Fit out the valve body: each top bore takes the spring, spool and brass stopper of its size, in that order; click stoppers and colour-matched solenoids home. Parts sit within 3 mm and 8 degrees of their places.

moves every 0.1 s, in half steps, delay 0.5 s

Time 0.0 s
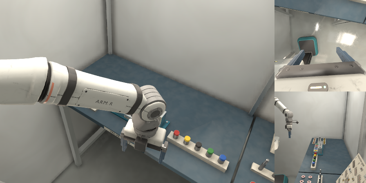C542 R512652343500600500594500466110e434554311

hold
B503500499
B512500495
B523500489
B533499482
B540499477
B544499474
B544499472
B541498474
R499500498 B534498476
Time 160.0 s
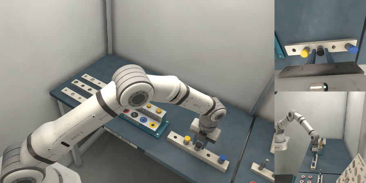C542 R578700386500600500582500443026e502594360

R500470500
R496438501
R480412509
R462410522
R440426538
R422448549
R411468556
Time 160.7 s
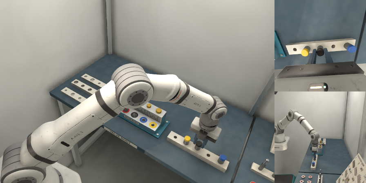C542 R578696386500600500582500443025e501593359

R408482559
R408492559
R408498559
R406504560
R406510558
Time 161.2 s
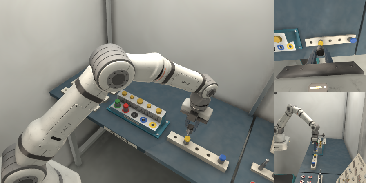C542 R563678395500600500582500443025e488579360

R407514557
R410518559
R410524559
R411530556
R423532547
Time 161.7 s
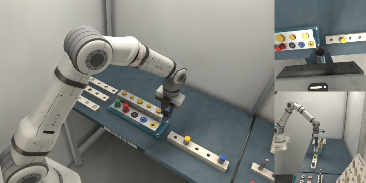C542 R539677411500600500582500443025e474570365

R437534537
R459532525
R477528514
R491516504
R498504501
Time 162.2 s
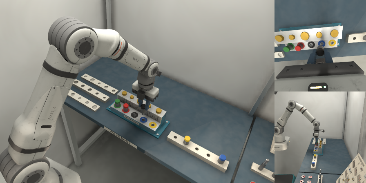C542 R515684426500600499582500443025e464568372

hold
hold
R500500500
R500502500
R501506502
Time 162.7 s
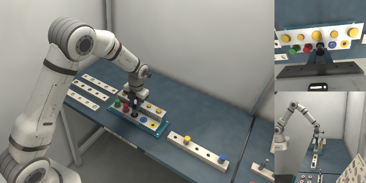C542 R507690430500600500582500443025e462570377

R502508501
R502510499
R499508498
R499508498
R500510500
R500510500
R500508500
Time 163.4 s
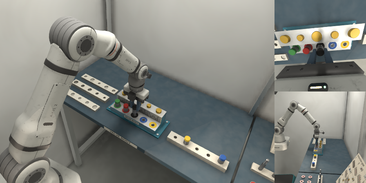C542 R507692431500600500582500443025e463570378

R500508500
R500508500
R500508500
hold
hold
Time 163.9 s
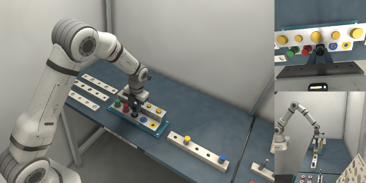C542 R507694431499600500582500443025e464571379

hold
R500514500
R500524500
R500526500
R501522502500500500500
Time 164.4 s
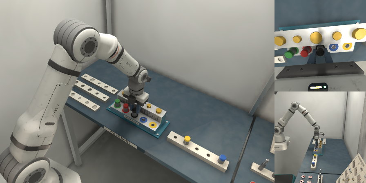C542 R507696431500600500582500443025e464572380

R500510500
R500498500
R500494500
hold
hold
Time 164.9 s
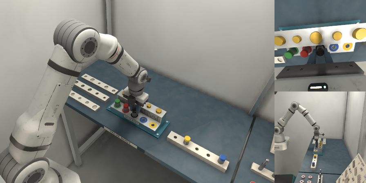C542 R507697431500600500582500443025e465573381

R500496500
R500500500500500500510
R501500502500500500509
hold
hold
R499500498
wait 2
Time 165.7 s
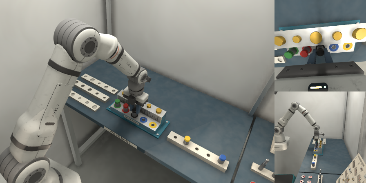C542 R507697431500600500582500443025e464572380

R499474498
R505448495
R533448477
R566466458500500500504
R585482447
R589488444
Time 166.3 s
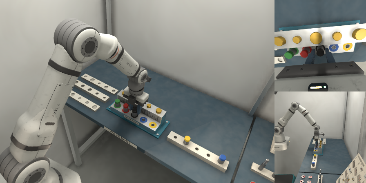C542 R507696431500600500582500443034e464572380

R588492442
R590496441
R590498441
R588498442
R588500442
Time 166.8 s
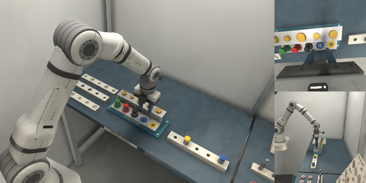C542 R521687422500600500582501443038e466569373

R588500442
R588502442
R588502442
R588504442
R588506442
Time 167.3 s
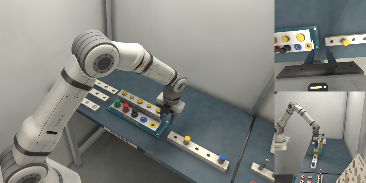C542 R545686406499600501582501443038e478574367

R589508444
R589510444
R588512442
R586514442
R578518449
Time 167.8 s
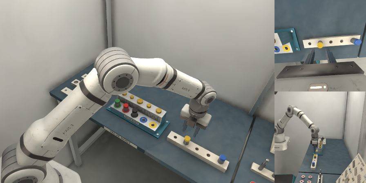C542 R568686391499600501582501443038e491582361

R564520459
R543522474
R525520485
R511512493
R503504497
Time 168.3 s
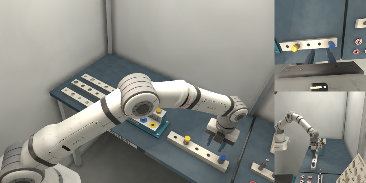C542 R592689375499600501582501443038e506597354

hold
hold
R501514502
R501528502
R501532502
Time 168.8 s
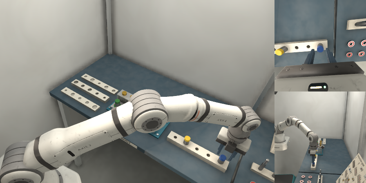C542 R600694370500600501582501443038e513608351

R501524502
R498512501
hold
R500498500
R500498500500500500462
hold
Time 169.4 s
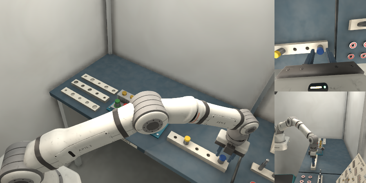C542 R600699370500600500582500443038e514610352

hold
hold
hold
hold
hold
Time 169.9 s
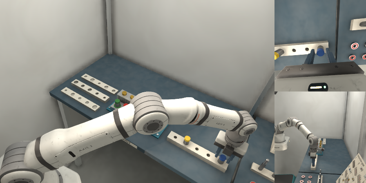C542 R600700370500600500582500443038e514611352

hold
R500468500
R497438503
R475422515
R448432532
R427448546
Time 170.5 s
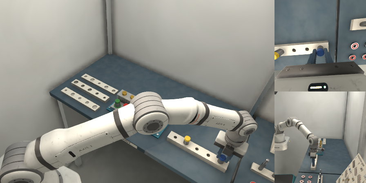C542 R600700370500600500582500443025e514611352

R417466553
R413482554
R411490556
R409494557
R409496557
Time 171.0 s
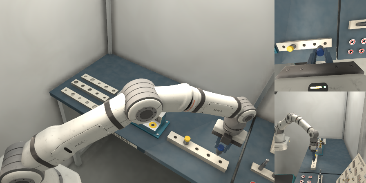C542 R593685375500600500582500443025e508600353

R409500557
R409502557
R411504556
R411506556
R411510556
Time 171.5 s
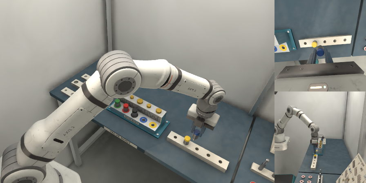C542 R569682390500600500582500443025e493583359

R411512556
R412514558
R413516556
R422516549
R434518540
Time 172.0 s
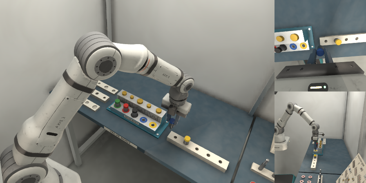C542 R546683405500600500582500443025e480574365

R454518529
R472516518
R487510507
hold
hold
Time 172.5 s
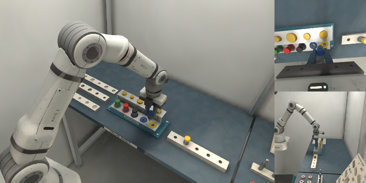C542 R524687420500600500582500443025e469570371

hold
R500502500
R498506501
R498508501
R500508500
R500508500
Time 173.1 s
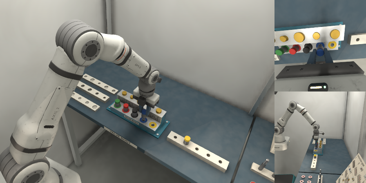C542 R518690423500600500582500443025e467571374

R500508500
R500508500
R500508500
R500510500
R500510500
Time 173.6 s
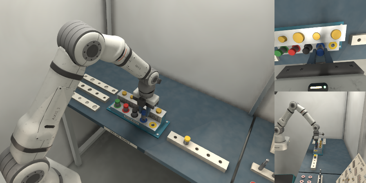C542 R518692423500600500582500443025e468571375

R500508500
R500508500
R500506500
hold
hold
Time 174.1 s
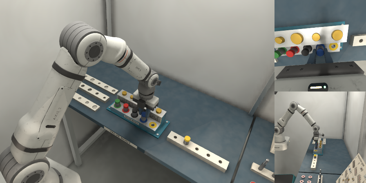C542 R518695423500600500582500443025e469572376

R500514500
R500524500
R500526500
R500522500
R500510500
R500498500
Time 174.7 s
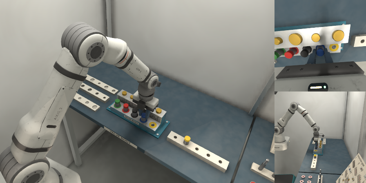C542 R518697423500600500582500443025e470573377

R500494500
hold
hold
R500496500
R500500500500500500510
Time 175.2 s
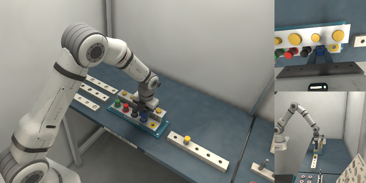C542 R518697423500600500582500443025e470573377

R500500500500500500509
hold
hold
hold
hold
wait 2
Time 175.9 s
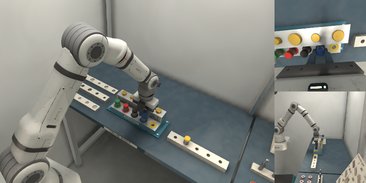C542 R518697423500600500582500443031e470573377

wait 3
R500472500
R505446497
R533444477
R567460458500500500504
R591480445
R596490442
R596498440
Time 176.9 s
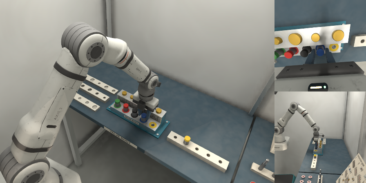C542 R518695423500600500582500443034e469572376

R596504440
R594510440
R593514443
R584520449
R567526458
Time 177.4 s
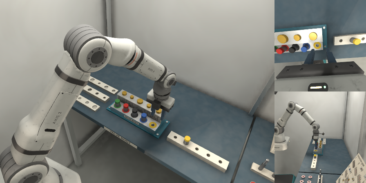C542 R536686412500600501582501443038e474572368

R544528472
R523526486
R509516496
hold
R500500500
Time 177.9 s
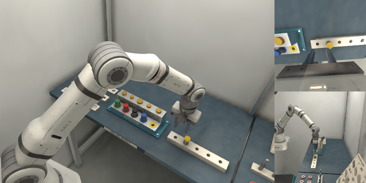C542 R560689397499600501582501443038e489581363

hold
R500504500
R500516500
R500528500
R500528500
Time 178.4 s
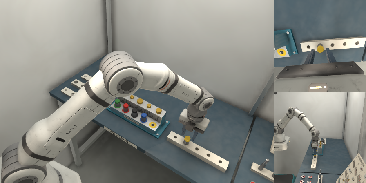C542 R567694393500600501582500443038e494585362

R500520500
R498510501
hold
hold
R499500498500500500462
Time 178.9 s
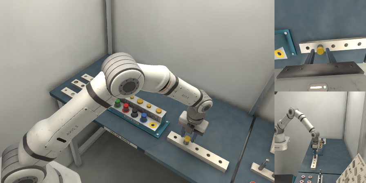C542 R567698393500600500582500443038e495587363

hold
hold
hold
hold
hold
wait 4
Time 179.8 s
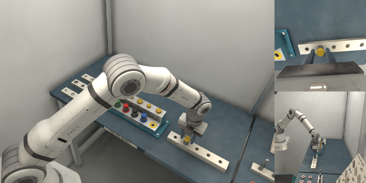C542 R566700393500600500582500443038e496588363

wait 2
R500468500
R495440503
R468432519
R437448537
R416466551
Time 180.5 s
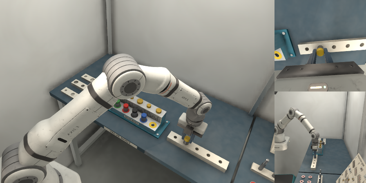C542 R566700393500600501582500443025e496588363

R409482555
R407494555
R408502553
R418508548
R432512541
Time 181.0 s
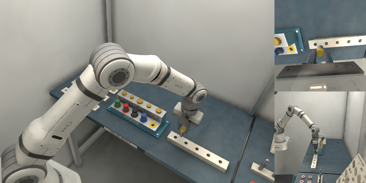C542 R558688398500600500582500443025e488580363

R454518529
R473518515
R489512505
R496502501
hold
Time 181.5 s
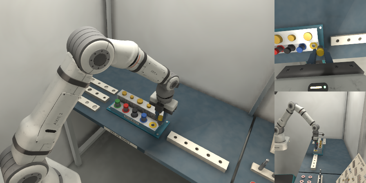C542 R535687412500600500582500443025e475572368

R500498500
hold
R500502500
R499506498
R499508498
R500510500
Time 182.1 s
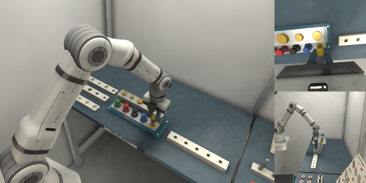C542 R529691415500600500582500443025e473572371

R500510500
R500508500
R500508500
R500508500
R500508500
R500508500
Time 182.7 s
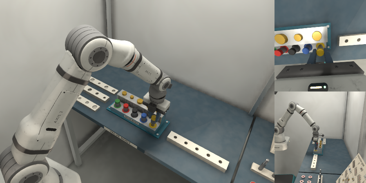C542 R529692415500600500582500443025e473573371

R500508500
R500508500
hold
hold
R500500500
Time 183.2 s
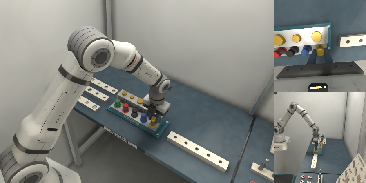C542 R529695415500600500582500443025e475574372

hold
R500502500
R500512500
R500524500
R500526500
R500522500
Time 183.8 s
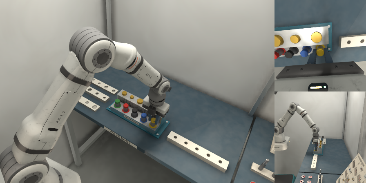C542 R529697415500600500582500443025e475575373

R500508500
R500496500
R500494500
hold
hold
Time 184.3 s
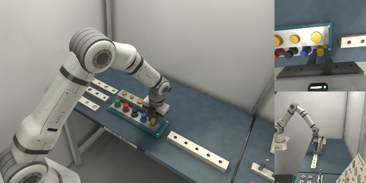C542 R529697415500600501582500443025e476575373

R500496500
R500500500500500500510
R500500500498500501509
hold
R498500501500500500500
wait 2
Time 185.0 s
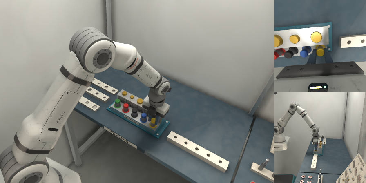C542 R529697415500600501582500443025e475575373

hold
R499476498
R499448498
R496422493
R490412484500500500540
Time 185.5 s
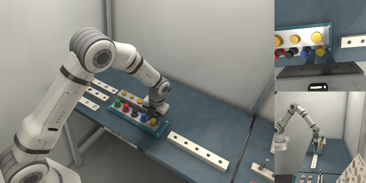C542 R529697415500600500582500443034e475575373

R479410468500500500540
R467418453500500500540
R464436448500500500540
R466456451499500502540
R476476465499500502540
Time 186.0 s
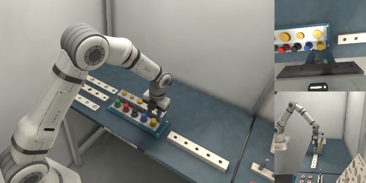C542 R529685414500600500582500443034e471571370

R486490479498500501540
R493496489500500500537
hold
R500500500
hold
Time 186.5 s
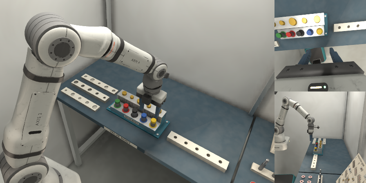C542 R521668403500600500582500443068e458560357

hold
hold
hold
hold
hold
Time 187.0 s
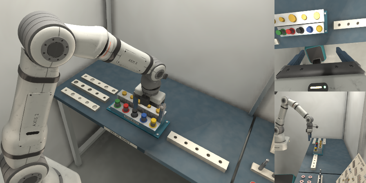C542 R519667401500600501582500443110e455558355

hold
hold
hold
hold
hold
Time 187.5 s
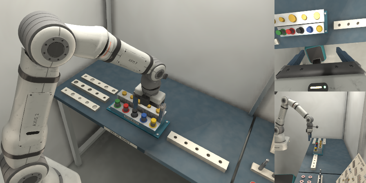C542 R519667401500600500582500443110e455558355

hold
hold
hold
hold
hold
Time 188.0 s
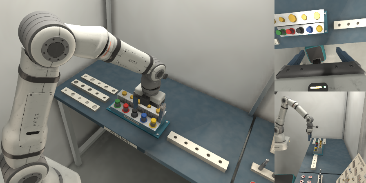C542 R519667401500600500582500443110e455558355

done
